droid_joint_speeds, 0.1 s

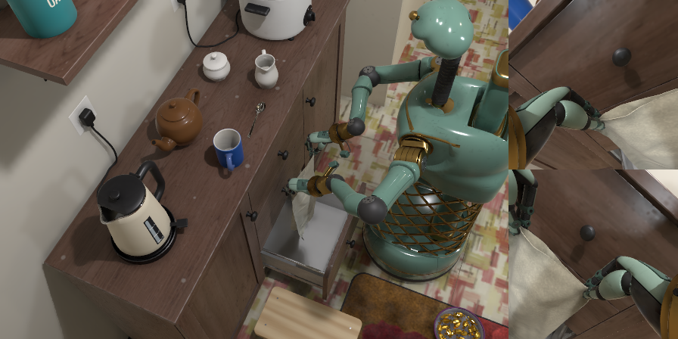R joints 76 -8 88 95 26 92 -79, 392 127 610, 20 15 -97, 98 5 21, 0, tips 11 33 106, 19 40 105, 3 43 106. L joints 162 71 -11 134 15 41 -63, 392 284 610, 27 -16 -95, -93 -31 -21, 0, tips 12 -32 106, 18 -42 105, 4 -40 106. Torso joints 378. Camera 16 1059 2068, 30 -46 -84, -90 -42 -10

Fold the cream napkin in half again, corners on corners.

[0.00, 0.00, 0.00, 0.00, 0.00, 0.00, 0.00, 1.00, 0.000, 0.000, 0.000, 0.000, 0.000, 0.000, 0.000, 0.000, 0.000, 0.00, 0.00, 0.00, 0.00, 0.00, 0.00, 0.00, 1.00, 0.000, 0.000, 0.000, 0.000, 0.000, 0.000, 0.000, 0.000, 0.000, 0.000]
